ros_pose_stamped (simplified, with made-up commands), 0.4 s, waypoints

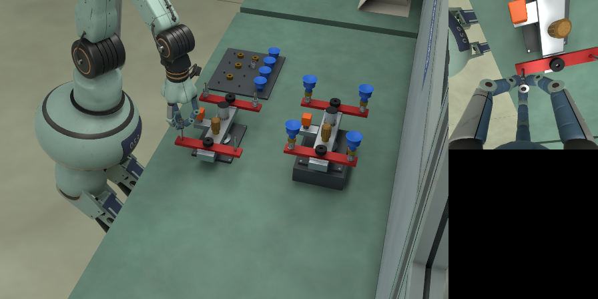R 269 -140 139, 0 0 -100, 73 -68 0, 11, tips 0 -12 145, 10 7 146, -14 8 146. Base. Camera 791 -1382 1230, -23 71 -66, 95 30 -1
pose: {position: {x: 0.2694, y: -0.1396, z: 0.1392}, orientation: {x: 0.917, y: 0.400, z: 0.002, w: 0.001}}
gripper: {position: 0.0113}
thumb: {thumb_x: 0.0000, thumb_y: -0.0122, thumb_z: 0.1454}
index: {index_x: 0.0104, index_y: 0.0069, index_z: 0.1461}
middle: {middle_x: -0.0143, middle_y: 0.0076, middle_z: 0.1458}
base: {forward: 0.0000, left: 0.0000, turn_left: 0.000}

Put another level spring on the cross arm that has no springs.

pose: {position: {x: 0.2695, y: -0.1395, z: 0.1360}, orientation: {x: 0.917, y: 0.400, z: 0.002, w: 0.001}}
gripper: {position: 0.0000}
thumb: {thumb_x: -0.0010, thumb_y: -0.0071, thumb_z: 0.1424}
index: {index_x: 0.0004, index_y: 0.0039, index_z: 0.1412}
middle: {middle_x: -0.0018, middle_y: 0.0006, middle_z: 0.1388}
